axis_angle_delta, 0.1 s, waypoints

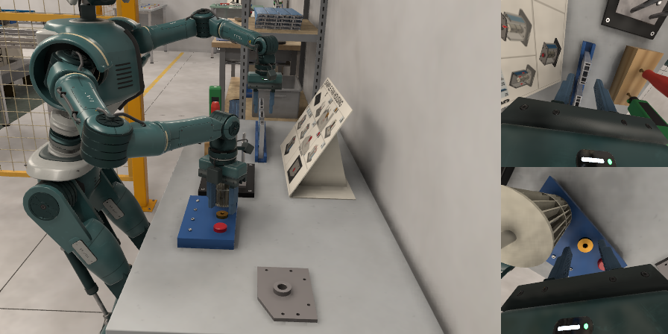R 409 -267 855, 0 0 -100, 87 -49 0, 50. L 511 214 971, 0 1 -100, -100 0 0, 38. Base. Camera 475 -1288 1390, 0 92 -39, 100 1 4

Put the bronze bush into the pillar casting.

right position: 0.2 0.0 -0.9; rotation: 0.53 0.00 -0.85 1.1
left position: 0.0 0.0 0.1
base: 0.0 0.0 0.0
